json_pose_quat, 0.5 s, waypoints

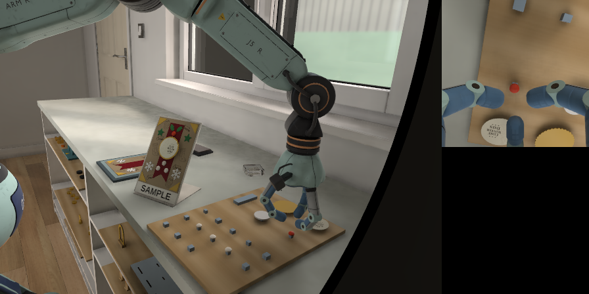R 499 -375 45, 0 0 -100, 21 98 0, 26, tips 0 -21 133, 18 10 133, -18 10 132. Base. Camera 60 -740 373, 55 78 -31, 83 -56 4
{"arm": {"position": [0.499, -0.375, 0.045], "rotation": [0.001, -0.105, -0.994, -0.001], "gripper": 0.026, "thumb": [0.000, -0.021, 0.133], "index": [0.018, 0.010, 0.133], "middle": [-0.018, 0.010, 0.132]}, "base": [0.000, 0.000, 0.000]}

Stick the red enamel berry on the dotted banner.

{"arm": {"position": [0.499, -0.377, 0.017]}}
